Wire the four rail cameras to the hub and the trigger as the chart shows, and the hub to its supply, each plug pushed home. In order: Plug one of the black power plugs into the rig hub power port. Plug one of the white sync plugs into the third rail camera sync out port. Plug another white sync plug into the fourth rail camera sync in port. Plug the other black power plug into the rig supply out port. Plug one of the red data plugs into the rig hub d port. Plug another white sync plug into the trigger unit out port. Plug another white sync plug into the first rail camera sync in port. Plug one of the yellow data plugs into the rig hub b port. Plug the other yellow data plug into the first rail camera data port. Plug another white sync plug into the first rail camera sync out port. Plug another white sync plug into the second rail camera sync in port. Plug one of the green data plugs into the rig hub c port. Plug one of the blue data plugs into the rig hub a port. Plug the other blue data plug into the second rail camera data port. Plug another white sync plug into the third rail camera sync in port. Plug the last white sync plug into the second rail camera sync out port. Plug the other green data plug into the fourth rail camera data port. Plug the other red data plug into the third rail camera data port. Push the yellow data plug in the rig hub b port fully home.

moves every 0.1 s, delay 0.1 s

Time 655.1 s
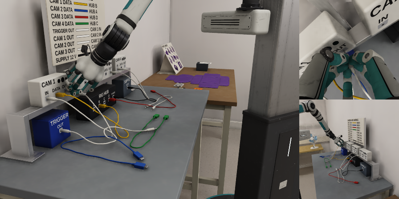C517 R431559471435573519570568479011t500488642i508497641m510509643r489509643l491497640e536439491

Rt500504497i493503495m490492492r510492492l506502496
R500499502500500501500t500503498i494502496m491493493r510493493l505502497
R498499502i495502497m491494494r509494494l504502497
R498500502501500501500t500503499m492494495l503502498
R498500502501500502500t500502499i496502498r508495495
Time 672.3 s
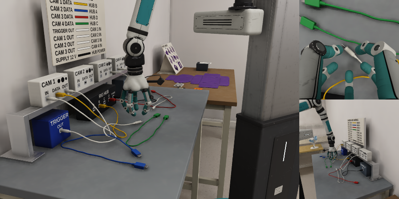C517 R486585495504600504415506448049t500467646i531490646m519526646r481526646l469490646e523428502

R504516504500493500500
R503514502
R504510501
R503505500
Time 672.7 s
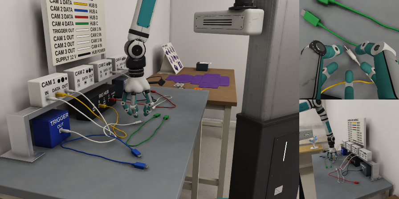C517 R488589497504600504421506438049t500467646i531490646m519526646r481526646l469490646e522432502

R502502500
hold
hold
hold
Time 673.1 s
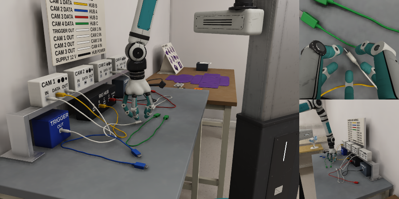C517 R488591496504600504421505439049t500467646i531490646m519526646r481526646l469490646e521433502

R497505498500499500500t500503500i498501500m498498500r502497500l503501500
R494511497500498500500t500506500i495502500m496495500r503496500l506502500
R496513497t500505500i492503500m497496500l505501500
R499511499t500505500i496501500m497496500r503496500l505501500
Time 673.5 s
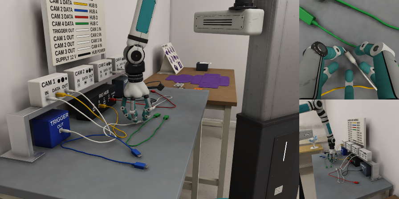C517 R486594496504600504422506437042t500471646i529491646m517524647r483524647l472491647e520436501

R500506500t500505500i496501500m497496500r503496500l505501500
R501503500t500501500i499500500m499499500r501499500l502500500
R501502501t500501500i498501500m499498500r501499500l502501500
R502503501t500501500m499498500r501498500l502501500
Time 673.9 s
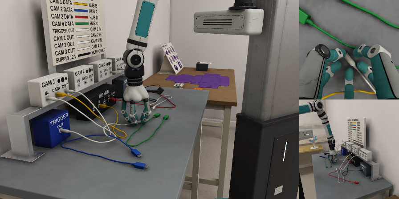C517 R486597495504600504422506437034t500475646i524492646m514520647r485520647l476492647e519439501

R502502501t500501500
R502501501m499499499r501498499l501500499
Rt500501499m499499499l501500499
R502500501t500501500i499500500
